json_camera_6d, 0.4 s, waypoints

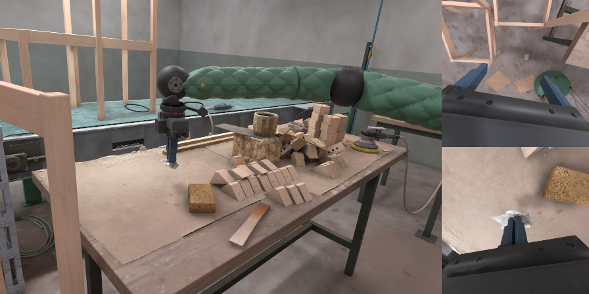R -140 29 830, -8 94 32, 53 31 -79, 3. L -259 92 215, -8 95 31, 71 -16 69, 110. Camera 1125, 8 -95 -31
{"right": {"position": [-0.140, 0.029, 0.830], "rotation": [0.843, -0.103, 0.529, 0.532, 0.313, -0.787], "gripper": 0.003}, "left": {"position": [-0.259, 0.092, 0.215], "rotation": [-0.702, -0.273, 0.658, 0.708, -0.162, 0.688], "gripper": 0.110}}

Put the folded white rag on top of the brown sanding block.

{"right": {"position": [-0.074, 0.051, 0.767], "rotation": [0.957, -0.011, 0.291, 0.279, 0.317, -0.906], "gripper": 0.000}, "left": {"position": [-0.259, 0.092, 0.216], "rotation": [-0.701, -0.272, 0.659, 0.709, -0.162, 0.687], "gripper": 0.110}}
